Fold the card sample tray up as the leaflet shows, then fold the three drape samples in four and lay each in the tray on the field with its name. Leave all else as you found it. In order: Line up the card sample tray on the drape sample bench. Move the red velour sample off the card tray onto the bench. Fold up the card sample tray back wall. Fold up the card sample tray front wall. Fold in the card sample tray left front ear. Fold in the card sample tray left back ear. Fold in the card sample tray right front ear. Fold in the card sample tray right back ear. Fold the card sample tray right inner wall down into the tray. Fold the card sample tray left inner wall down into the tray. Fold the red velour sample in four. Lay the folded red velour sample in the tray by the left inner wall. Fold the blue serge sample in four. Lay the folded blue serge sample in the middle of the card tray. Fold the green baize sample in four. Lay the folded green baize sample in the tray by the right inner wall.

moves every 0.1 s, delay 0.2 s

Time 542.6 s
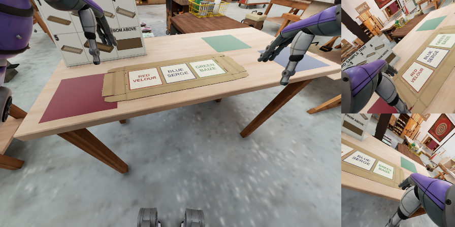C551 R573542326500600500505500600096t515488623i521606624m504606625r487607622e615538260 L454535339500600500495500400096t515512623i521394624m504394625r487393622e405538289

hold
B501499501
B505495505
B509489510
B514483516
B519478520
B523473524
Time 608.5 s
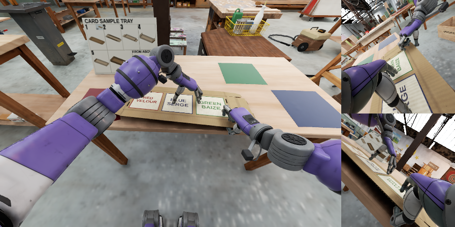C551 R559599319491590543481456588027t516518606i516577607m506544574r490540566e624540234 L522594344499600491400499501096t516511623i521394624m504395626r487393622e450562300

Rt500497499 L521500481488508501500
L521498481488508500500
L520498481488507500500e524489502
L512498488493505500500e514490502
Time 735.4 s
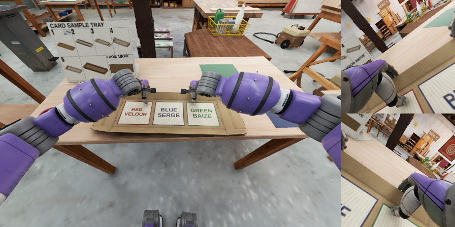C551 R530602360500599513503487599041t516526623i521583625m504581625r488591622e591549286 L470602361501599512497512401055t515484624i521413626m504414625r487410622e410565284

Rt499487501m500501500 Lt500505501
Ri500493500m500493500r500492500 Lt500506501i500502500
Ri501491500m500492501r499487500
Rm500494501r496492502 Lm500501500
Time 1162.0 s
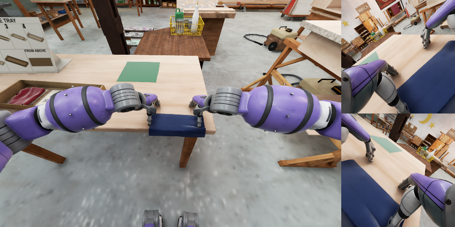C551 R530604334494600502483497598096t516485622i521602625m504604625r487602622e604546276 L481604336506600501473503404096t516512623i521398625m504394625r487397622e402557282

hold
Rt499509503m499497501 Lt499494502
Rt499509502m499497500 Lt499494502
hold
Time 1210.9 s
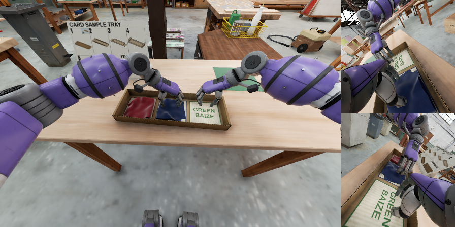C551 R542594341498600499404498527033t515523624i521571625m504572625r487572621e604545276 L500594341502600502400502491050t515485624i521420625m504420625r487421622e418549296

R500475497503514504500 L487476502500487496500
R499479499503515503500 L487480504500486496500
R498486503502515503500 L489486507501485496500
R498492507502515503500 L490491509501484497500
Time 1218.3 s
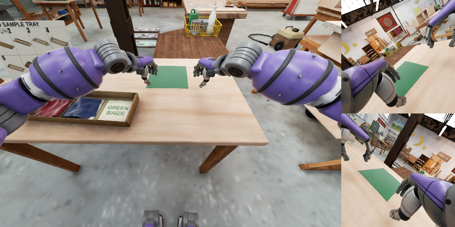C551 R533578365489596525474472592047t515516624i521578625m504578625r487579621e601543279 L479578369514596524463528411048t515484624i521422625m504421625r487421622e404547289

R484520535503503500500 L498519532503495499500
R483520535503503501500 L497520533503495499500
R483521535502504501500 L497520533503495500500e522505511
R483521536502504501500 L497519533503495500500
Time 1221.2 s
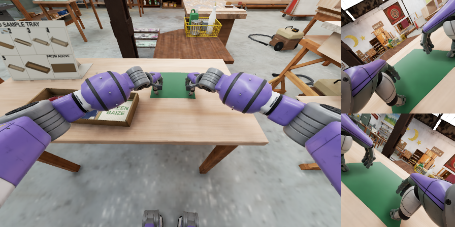C551 R528602374492597525484474595047t515516624i521578625m504579625r487579621e590555284 L486602375509597523475525406046t515482624i521422625m504421625r487421622e417560292

R510506473496500499500 L509506473496500501500
R510506473496500499500 L510506473496500501500
R510507474496500499500 L510506473496500501500
R509507479 L508505478
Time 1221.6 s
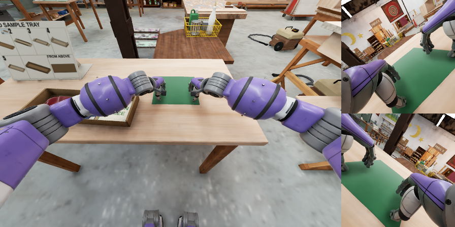C551 R531602363493598520484479596049t515515624i521578625m504579625r487579621e596555279 L490602365509598519475521405050t515486624i521422625m504421625r487421622e416561290

R507506485498500500500 L505505484498500500500
R504506491t498493501 L503505491t502505501
hold
R501506498499499499500 Lt501504501
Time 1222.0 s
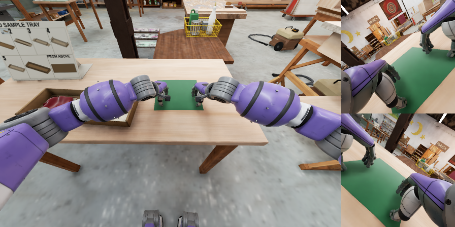C551 R534602356493598517484482597048t515515624i521578625m504579625r487579621e600555276 L492602358508598516475518405052t515488624i521422625m504421625r487421622e416562290

Lt501504501
Lt501503501
R501505499 L500504499
R502497499 L500497499t502503500e498495502
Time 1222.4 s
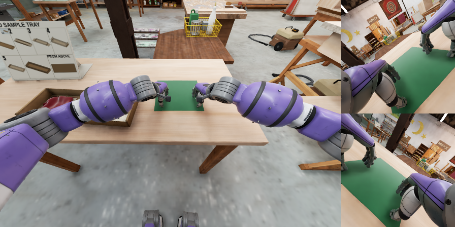C551 R534602355494598516483483597048t515516625i521578625m504579625r487579621e600554276 L493602357508598516475517405051t515487625i521422625m504421625r487421622e416562290

R502490501 L499490501500500501500t502502500
R502488510498502499500t499497500 L496488509498497501500t500500499
R502492519496503499500t501504500e489490515 L492492518496495501500t499497499
R502496525494503499500t501506500e485489518 L491497523494494502500t499496499
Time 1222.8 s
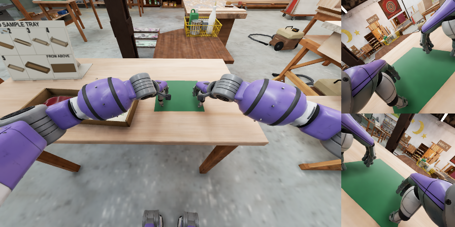C551 R535600355494599516483484597055t514509625i521578625m504578625r487579621e601553276 L492600357507599515475516405053t517489625i521422625m504421625r487421622e415560290

R504497527494503498500 L491498524494494502500t499497500
R504498526494504498500t501503499 L491497523494494502500
R503499524494504498500 L491499522494494502500
R501505518495503499500 L494506518495495502500
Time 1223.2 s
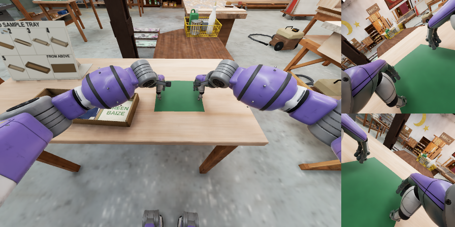C551 R537598366497600506489494599049t515515625i521578625m504579625r487579621e593549284 L488598367504600506484507401049t515485625i521422625m504421625r487421622e421556295

R501512511497502499500 L497514511496496501500
R501514505 L499514505
R500510502500501500500 L500511502
R499509500 L500509500
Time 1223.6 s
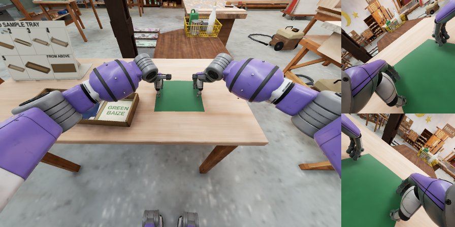C551 R537602372498600501492499600048t515515624i521578625m504579625r487579621e587550288 L486602372502600500490500400048t515485625i521422625m504421625r487421622e426556297

R499508500500500500500 L501508499
hold
R500504499
L500505500m501501500
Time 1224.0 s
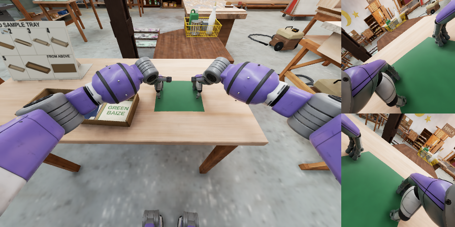C551 R537604372498600501492499600048t515515624i521578625m504578625r487579621e587551288 L487604372502600501490501401048t514484625i521422625m504421625r487421622e426557297

Rt500500501
Rt500502501i500497500m501497500r500497500 Lt501497500i500502500m501503500r500503500
Rt500505500i500495500m500495500r500495500 L499505500t501495500i500505500m500505500r500505500
Ri500495500m500495500 Lr500505500
Rt500505500i500495500m500495500r500496500 Lt501495500i500504500m500505500r500505500
Ri500495500m500495500r500496500 Lt501495500i500504500m500505500r500505500
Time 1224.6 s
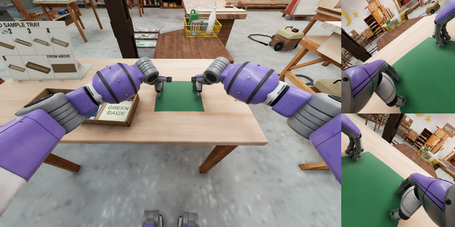C551 R537604372498600501492499600042t515517624i521574626m504574625r487575621e587551288 L487604372502600500490501401043t514484625i521426625m504426625r487426622e427557298

Rt500505500i500494500m500495500r500496500 Lt501495500i500504500m500505500r500505500
Rt500505500i500494500m500495500r500496500 Lt501494500i500504500m500505500r500506500
Rt500506500i500494500m500495500r500496500 Li500504500m500505500r500505500
Rt500506500i500494500m500495500r500496500 Lt501493499i500504500m500505500r500506500
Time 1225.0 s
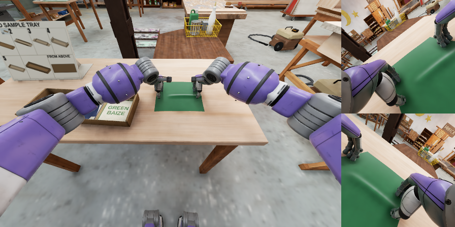C551 R537604372498600501492499600034t515519625i521567626m504568625r487570621e587551288 L487604372502600500490500401036t514482625i521430625m504431625r487432622e427557298

Rt500506500i500494500m500495500r500496500 Li500504500m500505500r500506500
Rt500507500i500494500m500495500r500496500 Lt501493500i500504500m500505500r500506500
R501504501t500507500i500494500m500495500r500496500 Li500504500m500505500r500506500
Rt501508500i500494500m500495500r500496500 Lt500496500i500504500m500505500r500506500
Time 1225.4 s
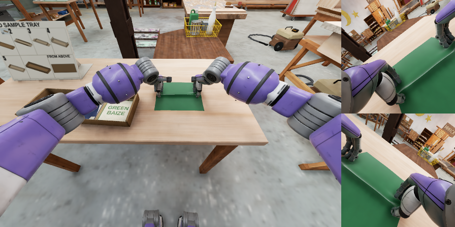C551 R537604372498600500492499600023t514523625i521560626m504562625r487565621e587551288 L487604372502600501490501401025t515476624i521435625m504437625r487440622e427557297

Rt500508499i500493499m500495500r500496500 Lt500495500i500504500m500505500r500506500
Rt500508499i500493499m500495500r500496500 Lt500495500i500504500m500505500r500506500
Rt500507499i500494499m500495500r500496500 Lt500495500i500504500m500505500r500506500
Rt500506500i500495500m500494500r500496500 L499505501t500494500i500504500m500505500r500506500
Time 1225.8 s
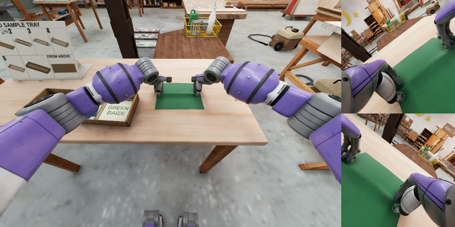C551 R537604372498600501492499600011t515529625i521554626m504557625r487560621e587551288 L487604372502600501490501401017t515473624i521440625m504442625r487446622e427557297

Rt500502500i500495499m500494500r500496500 Lt500494500i500504500m500505500
Rm500494499r500496500 Lt500493500i500504500m500505500
Rt501511497i499495498m500497498r500493500 Lt500493499i500504500m500505499
Rt503524492i498489495m501494496r500492500 Lt500497499i500505500m500506499
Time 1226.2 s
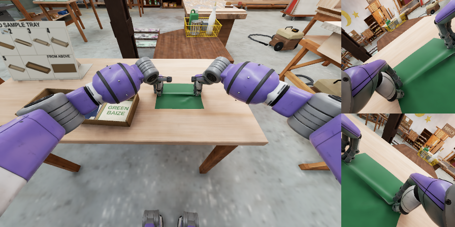C551 R537604372498600501492499600005t514530625i522549625m504551626r487555621e587551288 L487604372502600501490501401007t515468625i521445625m504448626r487453622e427557298

Rt504535486i497483492m501491495 Li500505500
Rt505535485i498481491m501491495 Li500506499m500501499
Lt500493499i499502499m500501499
Rt505535484i497481490m501490495 Lt500492499i499502499m500501500
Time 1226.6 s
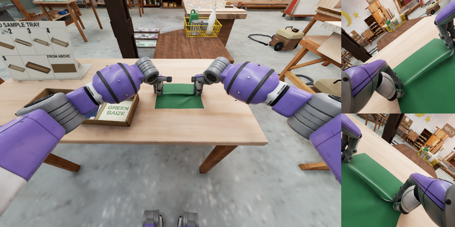C551 R537604372498600501492499600000t514534625i522548625m504550625r487548622e587551288 L487604373502600501490501401002t515468625i522449626m504452625r487453622e427557297

Lt501481494i499508496m500505498
Lt503470488i499515493m501509496
R500504500i497480490 L498504500t505464484i498518491m501510495
Lt506465484
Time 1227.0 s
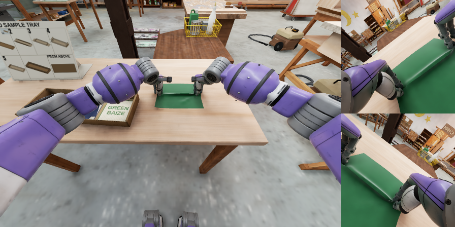C551 R537604372498600501492499600000t514535625i521549625m506550626r487548622e587551288 L487604372502600501490501401000t514465625i521452625m504453625r487453622e427557298

R500503500 L497504501
L498503501i498518491m500510494
Rm498489494
R501503500
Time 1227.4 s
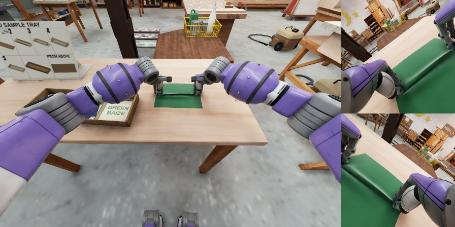C551 R537604372498600501492499600000t515535625i522549625m507550626r487547622e587551288 L487604372502600500490501401000t514463624i521451625m505453626r487453622e427557298

R501502500t505535484 L498502501t505467484
Rt505536484
R501501500
Rm503489495 L499501500
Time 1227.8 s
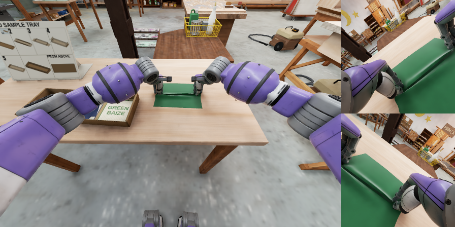C551 R537603372498600501492499600000t514535625i522549625m502549625r487547621e587551288 L487604372502600500490501401000t515460624i522451625m502453625r487453622e427557297

R501500500 L499499500
R501499501t505536483 L499498500
R501498501 L499497500t504471485
R500496500 L500497500
R500494500 L500495500
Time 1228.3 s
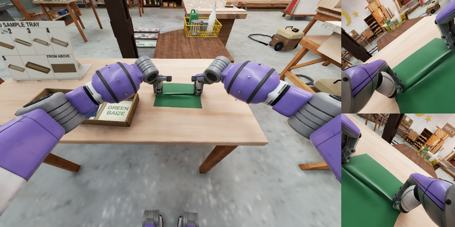C551 R537603372498600501492499600000t514535625i522549625m502549626r487547621e587550288 L487603372502600500490501400000t515459624i522450625m502453625r487453622e426557297

R500493500m503489494 L500494500
R500493500 L500492500
R500492500 L500492500
R500490500 L500491500
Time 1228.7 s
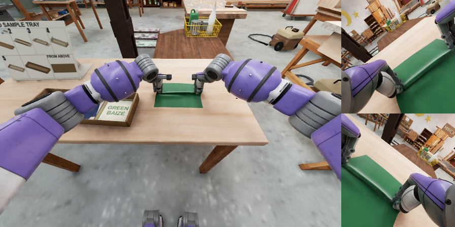C551 R537601372498600501492499600000t514535625i522549625m502549626r487547621e587549288 L487601372502600500490501400000t515458623i522450625m502453625r487453622e426556298

R500489500 L499490500
R500492500 L499491500
Re501495501
hold
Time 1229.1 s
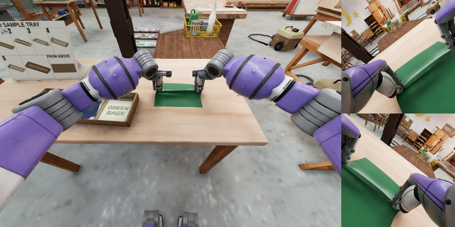C551 R537597372498600501492499600000t514535625i522549625m503549626r487547621e588548289 L486597372502600501490501400000t515458623i522450625m502453625r487453622e426554298

R500500500
hold
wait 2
R500499501
hold
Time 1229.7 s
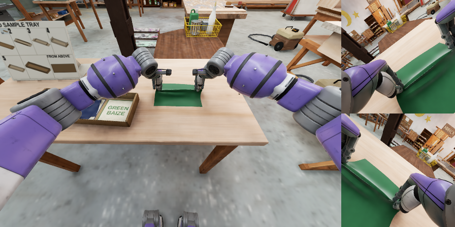C551 R537596372498600501492499600000t514535625i522549625m503549626r487547621e588547289 L486596372502600500490501400000t515458623i522450625m502453625r487453622e426554298

hold
hold
R500493499 L500492500501500500500e497494502
R500487499501500500500 L500485499
R500483499 L500482499501500500500
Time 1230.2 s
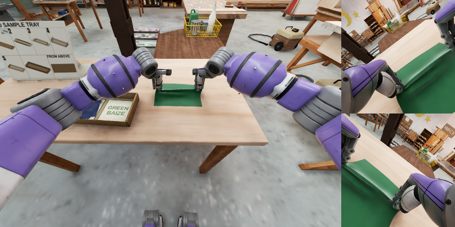C551 R537596372498600501492499600000t514535625i522549625m503549626r487547621e588546289 L486596372502600500490501401000t515458623i522450625m502453625r487453622e425554298

R500483499501500500500 L500483499501500500500
R500482499501500500500 L500482500502500500500
R501483499501500500500 L500482500
R500483499501500500500 L499483499501500500500
